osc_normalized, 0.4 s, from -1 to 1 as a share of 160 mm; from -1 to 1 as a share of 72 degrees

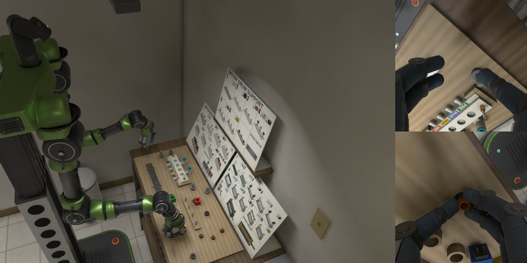R 414 -320 32, -10 7 -99, -81 58 12, 4, tips 0 -10 145, 12 11 147, -12 10 147. L 459 234 124, 0 0 -100, 82 57 0, 39, tips 0 29 146, 12 -27 146, -12 -27 146. Base. Camera 172 -1090 1353, 31 70 -65, 92 -38 4

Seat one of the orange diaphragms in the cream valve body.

[0.080, 0.149, 0.220, 0.000, 0.000, 0.000, 1.00, 0.000, 0.000, 0.000, 0.000, 0.000, 0.000, 0.000, 0.000, 0.000, 0.000, 0.000, 0.000, 0.000, 0.000, 0.000, 0.38, 0.000, 0.000, 0.000, 0.000, 0.000, 0.000, 0.000, 0.000, 0.000, 0.000, 0.000, 0.000]
